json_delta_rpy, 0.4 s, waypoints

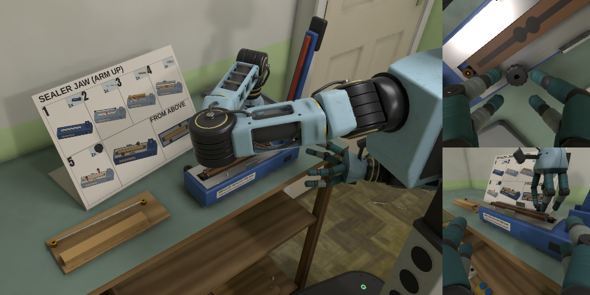R 206 196 92, 56 83 -2, 83 -56 1, 112, tips 19 -66 131, 19 66 131, -19 66 131, -19 -66 131. L 377 301 85, 0 -1 -100, 35 94 -1, 32, tips 19 24 131, 19 -25 131, -19 -24 131, -19 24 131. Base. Camera -430 750 757, 71 -33 -62, -39 -92 4

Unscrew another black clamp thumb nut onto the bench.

{"right": {"position": {"x": -0.2, "y": 0.0, "z": 0.1}, "rotation": {"roll": 0.0, "pitch": -0.1, "yaw": 0.0}, "thumb": {"thumb_x": 0.0, "thumb_y": 0.1, "thumb_z": 0.0}, "index": {"index_x": 0.0, "index_y": -0.1, "index_z": 0.0}, "middle": {"middle_x": 0.0, "middle_y": -0.1, "middle_z": 0.0}, "ring": {"ring_x": 0.0, "ring_y": 0.1, "ring_z": 0.1}}, "left": {"position": {"x": -9.4, "y": -10.0, "z": 0.9}, "rotation": {"roll": 0.4, "pitch": -0.1, "yaw": -45.1}, "thumb": {"thumb_x": 0.0, "thumb_y": -0.2, "thumb_z": 0.0}, "index": {"index_x": 0.0, "index_y": 0.3, "index_z": -0.1}, "middle": {"middle_x": 0.0, "middle_y": 0.2, "middle_z": 0.2}, "ring": {"ring_x": 0.0, "ring_y": 0.2, "ring_z": -0.1}}, "base": {"forward": -0.1, "left": 0.0, "turn_left": 0.0}}
